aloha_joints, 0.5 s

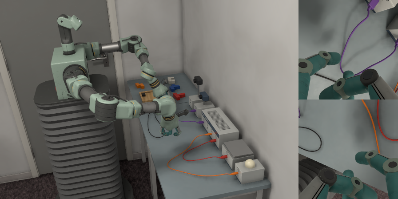R joints 98 73 -112 94 -84 70 -78, 479 -393 139, 16 44 -88, -30 -83 -47, 30, tips 0 28 102, 18 10 147, -18 10 147. L joints 94 5 -112 96 -140 75 67, 548 -68 111, 45 -12 -88, 85 -23 47, 31, tips 0 -28 102, 19 -10 146, -18 -10 147. Torso joints 386. Base. Camera 172 -1721 1033, 14 88 -46, 98 -19 -7
[1.644, 0.089, -1.955, 1.680, -2.439, 1.316, 1.165, 0.22, 0.000, -0.028, 0.102, 0.019, -0.010, 0.146, -0.018, -0.010, 0.147, 1.716, 1.278, -1.950, 1.647, -1.465, 1.215, -1.358, 0.21, 0.000, 0.028, 0.102, 0.018, 0.010, 0.147, -0.018, 0.010, 0.147, 0.386, 0.000, 0.000, 0.000]

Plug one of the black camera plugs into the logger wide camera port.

[1.700, 0.521, -2.115, 1.898, -2.050, 0.724, 0.282, 0.22, 0.000, -0.028, 0.102, 0.019, -0.010, 0.146, -0.018, -0.010, 0.147, 1.714, 1.279, -1.950, 1.642, -1.461, 1.216, -1.366, 0.21, 0.000, 0.028, 0.102, 0.018, 0.010, 0.146, -0.018, 0.010, 0.147, 0.386, 0.000, 0.000, 0.000]
